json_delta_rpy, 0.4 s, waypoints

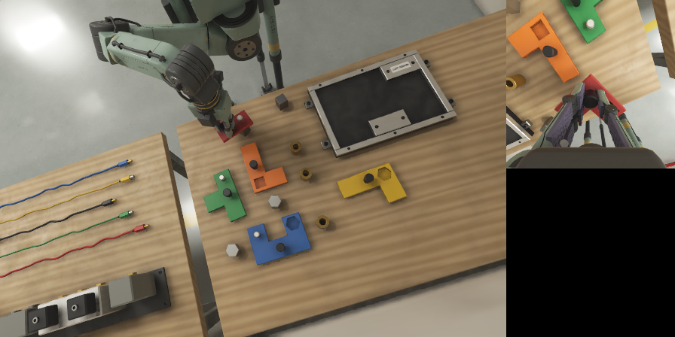R 502 -159 108, 0 0 -100, -57 -82 0, 20. Base. Camera 875 -111 769, -33 -3 -94, 38 91 -16

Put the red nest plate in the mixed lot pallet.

{"arm": {"position": {"x": 50.5, "y": 115.2, "z": 2.2}, "rotation": {"roll": 0.2, "pitch": -0.3, "yaw": 28.3}, "grip": 0.00}}
